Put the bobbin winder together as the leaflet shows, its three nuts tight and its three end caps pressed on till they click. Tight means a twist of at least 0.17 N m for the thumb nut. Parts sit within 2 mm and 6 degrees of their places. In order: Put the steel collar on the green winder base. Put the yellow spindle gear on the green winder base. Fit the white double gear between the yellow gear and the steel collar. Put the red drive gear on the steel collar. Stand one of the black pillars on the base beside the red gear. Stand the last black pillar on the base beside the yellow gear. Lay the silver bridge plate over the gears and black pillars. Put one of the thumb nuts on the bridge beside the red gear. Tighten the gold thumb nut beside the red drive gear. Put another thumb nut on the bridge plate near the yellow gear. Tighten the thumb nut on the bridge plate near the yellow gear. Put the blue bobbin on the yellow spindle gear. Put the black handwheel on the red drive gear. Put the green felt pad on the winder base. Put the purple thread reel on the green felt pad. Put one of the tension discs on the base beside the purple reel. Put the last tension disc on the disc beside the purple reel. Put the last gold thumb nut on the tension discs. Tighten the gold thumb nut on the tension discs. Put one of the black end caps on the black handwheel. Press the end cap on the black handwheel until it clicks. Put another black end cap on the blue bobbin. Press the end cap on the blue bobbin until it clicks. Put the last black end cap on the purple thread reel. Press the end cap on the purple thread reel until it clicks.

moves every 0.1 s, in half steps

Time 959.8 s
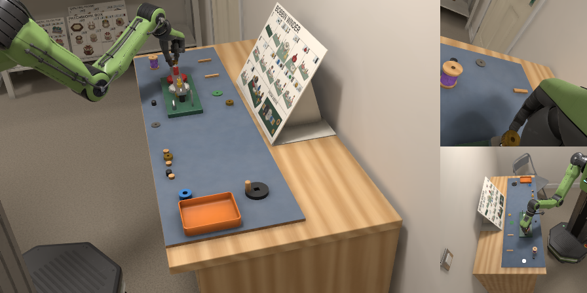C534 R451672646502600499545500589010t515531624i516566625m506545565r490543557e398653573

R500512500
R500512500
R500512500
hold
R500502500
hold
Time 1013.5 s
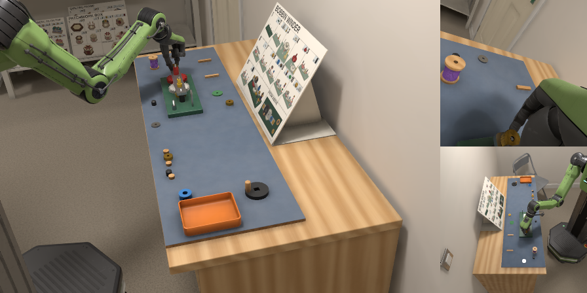C534 R451675646502600499546500589008t515532624i515567625m507544567r490540559e397654572

Rm500501498r500501499
Rr500501499
hold
Rt501508498i501492498
Rr500501500
hold
Rt501509498m500500499r500501499
Ri502491498
hold
Rm500500499
Rm500500501r500500501
Rt500497500i500503500m500500503r500499502
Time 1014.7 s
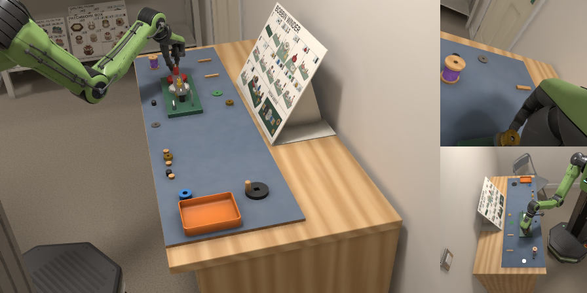C534 R451675646502600499546500589009t515532625i516567626m507545564r490543557e398654572

Rt499495500i501505500r500499503
Rt494497500i506503500m500500503
Rt488501500i511499500m500500502r500500502
Rt485506500i513494500m500500502
Rt489508500i509493500r500500502
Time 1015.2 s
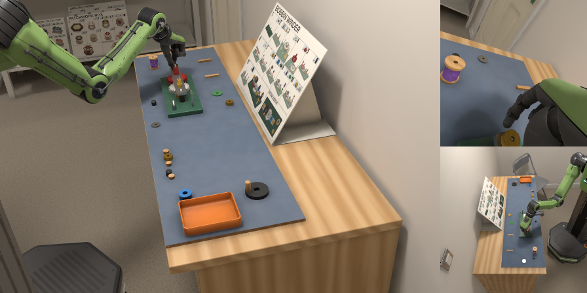C534 R451675646502600499546500589009t501531625i529567626m507544568r490542560e398654572

Rt499510500i502491499m500500502
Rt508513499i495488497
Rt512515498i493485496
Rt513509499i494491497
Rr500500501
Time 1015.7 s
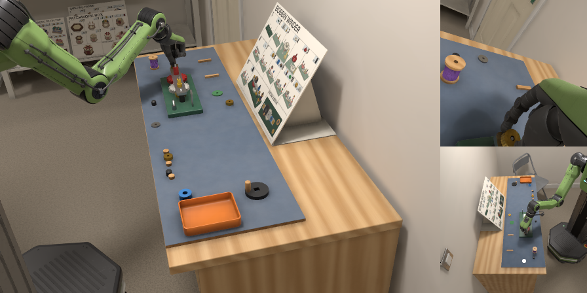C534 R451675646502600499546500589000t503537625i527560625m507544570r490542562e397654572

Rt513509498
Rt513510497i495490496m500500501
Rt513512496i494490496
Rt513512495i493489495
Rt513514495
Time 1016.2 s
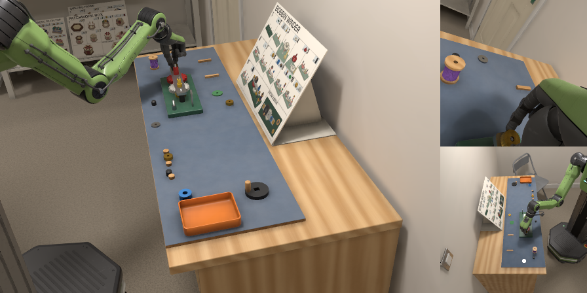C534 R451675646502600499545500589006t509534625i519564625m507544571r490542563e398654572

Ri497487496
Ri499486496
Rt505498500i497502500
Rt505495500i498505500
Rt504494500i499506500
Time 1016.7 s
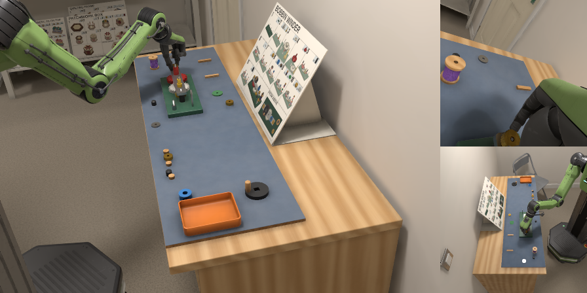C534 R451675646502600499545500589012t515530625i515569626m507544571r490542563e398654572

Rt498496500i503504500
Rt489500500i509500500
Rt485505500i514495500
Rt486508500i513493500
Rt494509499i506492499
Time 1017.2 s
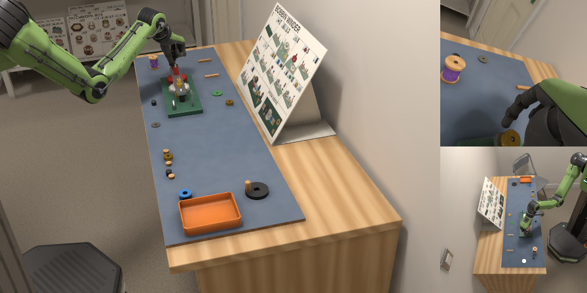C534 R451675646502600499546500589007t500533625i530565626m507544571r490542563e398654572

Rt504512499i498489498
Rt511514498i493486496
Rt514509499i494489497
hold
Ri495491497
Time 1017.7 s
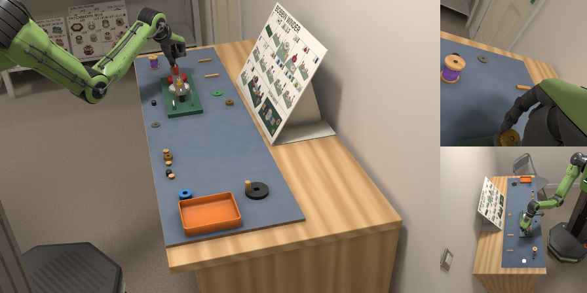C534 R451675646502600499546500589000t503537625i527560625m507544571r490542563e398654572

Rt512509498i494491496
Rt513510497i493491496
Rt514512496i494490496
Ri494489496
Rt514514495
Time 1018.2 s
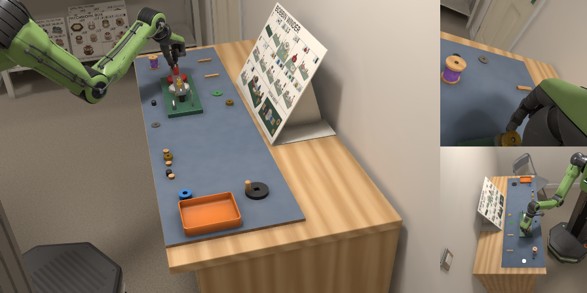C534 R450675646502600499545500589005t506534624i519563625m507544571r490542563e397654572

Rt514515495
Rt510514495
Rt509509498i499493498
Rt509499500i498503500
Rt509494500i497508500
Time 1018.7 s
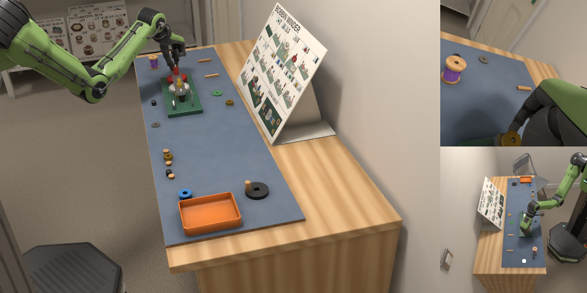C534 R451675646502600499545500589010t512531624i516567625m507544571r490542563e397654572

Rt507495500i498506500
hold
Rt499499500i500501500
Ri501500500
Rt500499500i500499500
Rt500498500i500498500m500500502r500499502
Rt500497500r500498504
Rt499500500m499499503
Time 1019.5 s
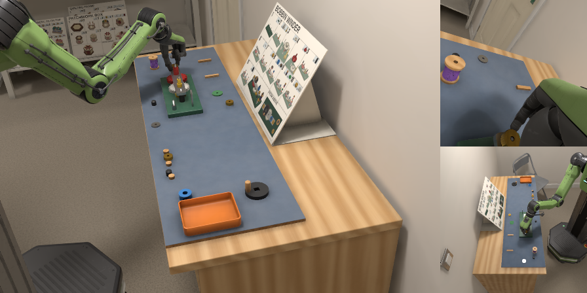C534 R451675646502600499546500589017t515525624i515570625m507544572r490541565e397654572

Rt500504500i500495500
Ri500495500
Rt500504500i500494500
Rt500503500i500500499
Rt500503500i500500499
Rt500501500i501494499
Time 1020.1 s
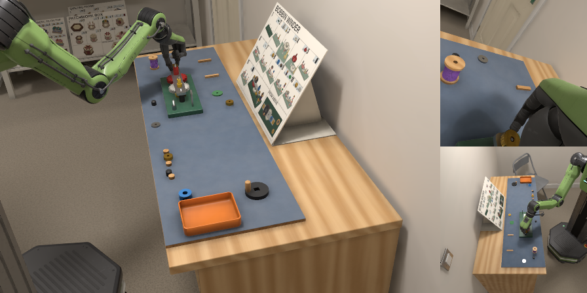C534 R451675646502600499546500589010t515530624i515568625m506543574r490540566e398654572

Rt500506498i501488498m500500498r500500498
Rt501511497i502483496m500500497r500500497
Rt501512496i502483495m500500497r500500497
Rt501512496m500500497r500500497
Rm500500497r500500497
Rm500500497r500500497
